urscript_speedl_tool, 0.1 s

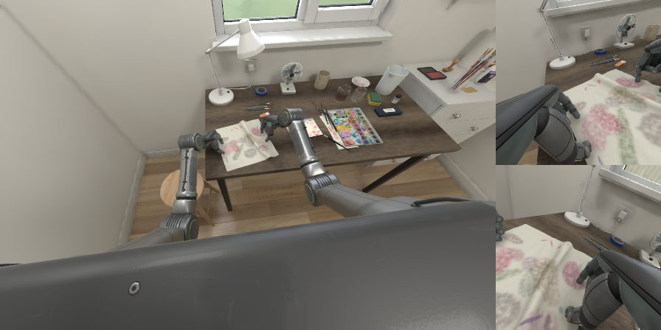R 95 710 630, -19 98 -7, -34 0 94, 31, tips 18 21 148, 18 89 150, 7 52 88, -12 48 79, -26 47 71. L -140 711 547, 40 91 5, 14 0 -99, 31, tips 18 -22 148, 18 -89 149, 7 -52 88, -12 -48 78, -26 -46 70. Camera 728, 0 85 52, 100 0 0

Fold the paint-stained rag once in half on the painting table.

speedl(in_tool([-0.003, 0.007, -0.001, 0.00, 0.00, 0.00]), a=5) # right
rq_move(184) # right
set_thumb([0.000, 0.000, 0.000]) # right
set_index([0.000, 0.000, 0.000]) # right
set_middle([0.000, 0.000, 0.000]) # right
set_ring([0.000, 0.000, 0.000]) # right
set_little([0.000, 0.000, 0.000]) # right
speedl(in_tool([0.000, 0.000, 0.000, 0.00, 0.00, 0.00]), a=5) # left
rq_move(186) # left
set_thumb([0.000, 0.000, 0.000]) # left
set_index([0.000, 0.000, 0.000]) # left
set_middle([0.000, 0.000, 0.000]) # left
set_ring([0.000, 0.000, 0.000]) # left
set_little([0.000, 0.000, 0.000]) # left
